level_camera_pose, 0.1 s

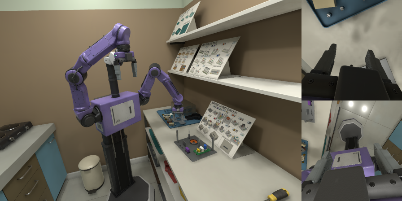R -134 84 742, 1 100 0, -71 0 -70, 94. L 209 571 1152, 0 100 -1, 94 0 -34, 67. Base. Camera 682, -2 30 95, 100 8 0
R467521435501600500429500430094 L552643538500600499594500466067 B500500500

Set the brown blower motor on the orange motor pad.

R467521436501600500429500430094 L546644556500600500595500469067
